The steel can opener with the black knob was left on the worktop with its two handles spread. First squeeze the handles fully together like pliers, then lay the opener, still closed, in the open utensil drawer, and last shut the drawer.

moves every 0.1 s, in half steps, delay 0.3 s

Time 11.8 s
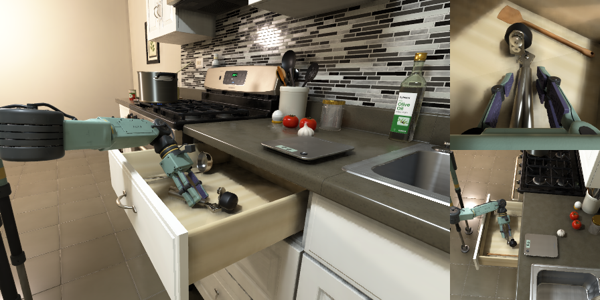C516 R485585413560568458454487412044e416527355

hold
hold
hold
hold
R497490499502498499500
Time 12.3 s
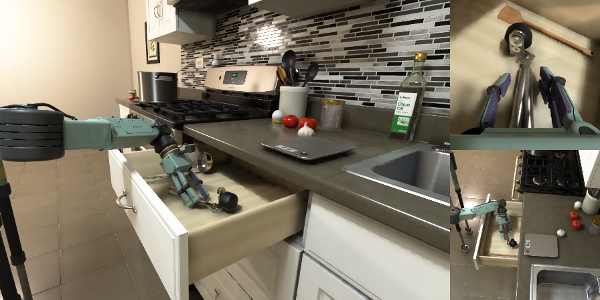C516 R485585413560568458454487412058e416527355

R494472496504492498500
R490446493505486496500e499462459
R488424492506478495505
R485410491507474497500
R483400488507472497500
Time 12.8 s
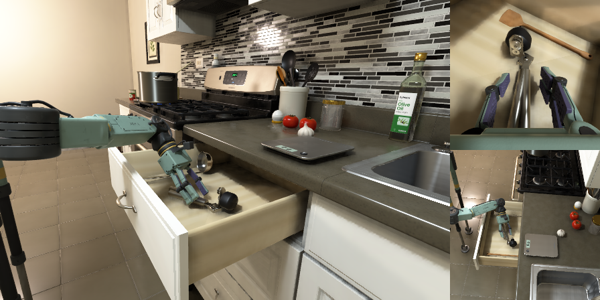C516 R484577412564568465460490409058e416523350

R478402486507468497497
R472414482507466497500e474452413
R465426476507464497500
R459442472505464498500
R453458469504464498500
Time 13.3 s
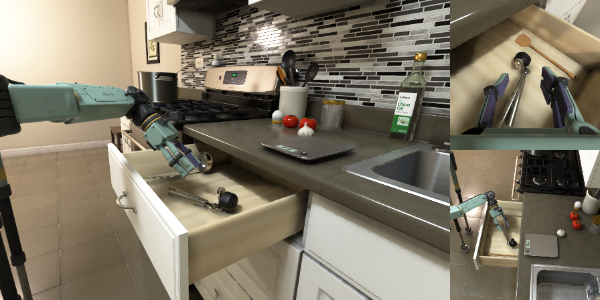C516 R479555409573567486485497401060e412511330

R449470466502464499500
R447480465502464499500
R444488464500464500500
R442492460500464500500
R443494462500464500500
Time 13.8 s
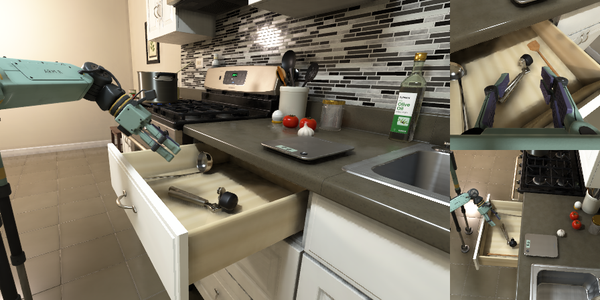C516 R464544400574566515520500402060e401508305

R449494466500468500500
R460496474501474502500
R475498483501482502500e462508464
R488500492
R497500499
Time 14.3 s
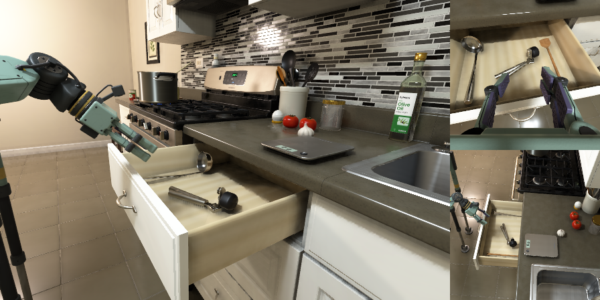C516 R451542391567566535547500412060e385512285

hold
hold
hold
R480508496500498500500
R458516490499494503500
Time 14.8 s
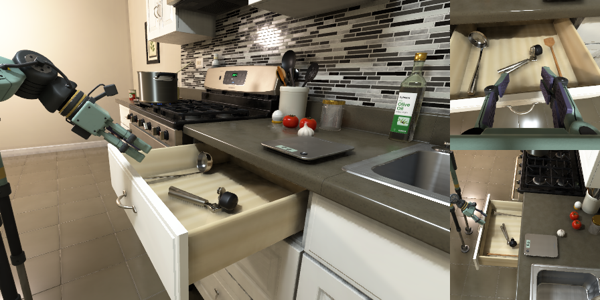C516 R450542391566566536548500412060e382512283

R436526485498490505500
R422536483496488506500
R426558483498488505500
R447574489497490503500
R475582498
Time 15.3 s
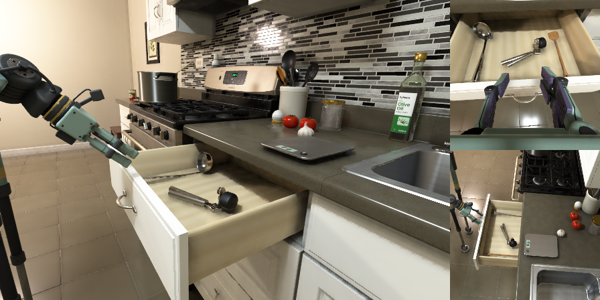C516 R436548387561568540555500416060e375515277

R503572507
R523546518
R536520526
R544504530
R551500536502500499500
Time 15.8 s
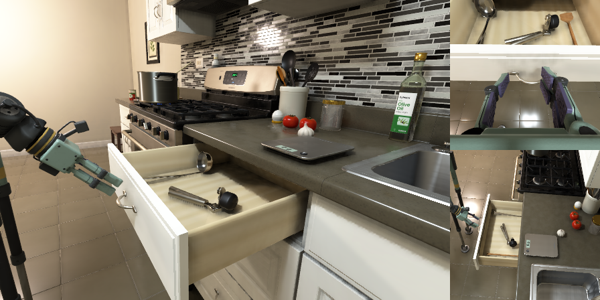C516 R434565388559569541557500418060e374526275

R567502546503500497500
R580502556503500497500
R589502561503500497500
R592502562504500494500
R590502563504500494500
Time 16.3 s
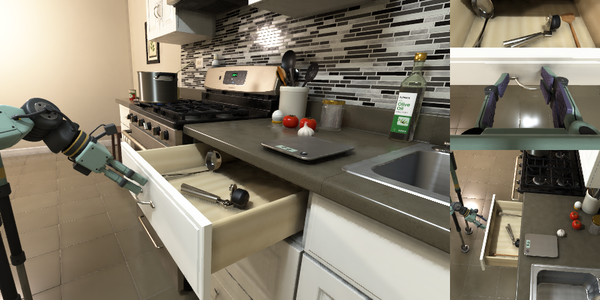C516 R451565400560568542557500418060e388527286

R589500561504500494500
R589500561504500494500
R589500561504500494500
R590500563504500494500
R589500561504500494500
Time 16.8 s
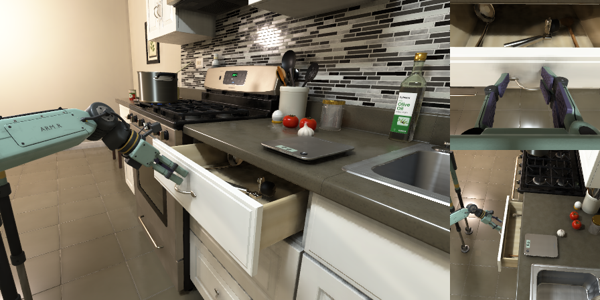C516 R473566415563564544557500418060e402530304

R583500557504500494500
R575500549
R559500539503500497500
R541500528503500497500
R519500513
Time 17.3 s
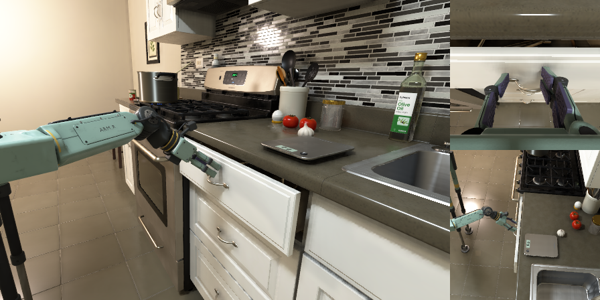C516 R497566432565560546557500418060e412531323

hold
hold
hold
R502500499
R503500503
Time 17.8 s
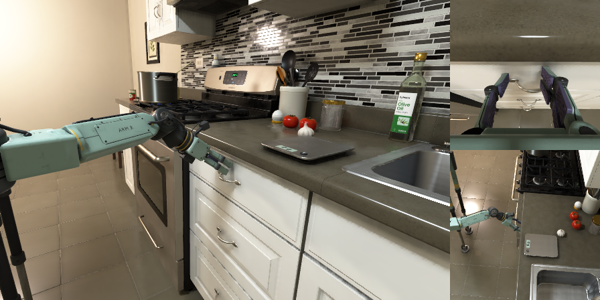C516 R500566435566559547557500418060e413532329

R506500504
R509500505
R510500507
R511500506
R498500501
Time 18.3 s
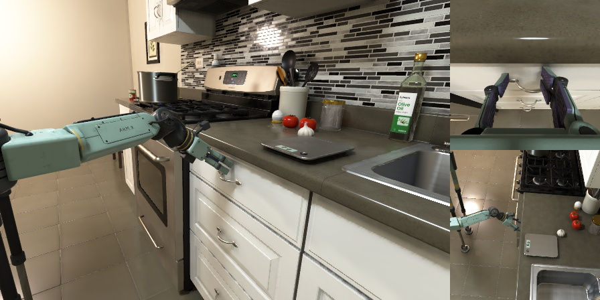C516 R501566435566559546557500418060e413532330

hold
hold
hold
hold
hold
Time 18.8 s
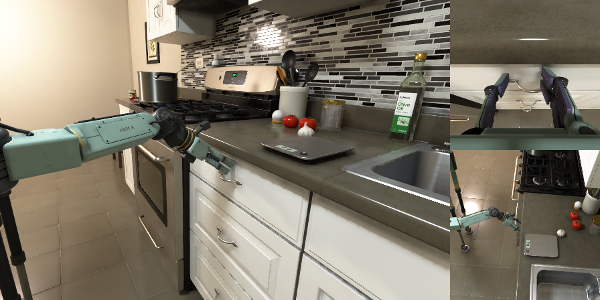C516 R501566435566559546557500418060e413532330

R487496491500500500540
R471490480500500500540
R454480466500500500540
R442476458500500500540
R439476457500500500540
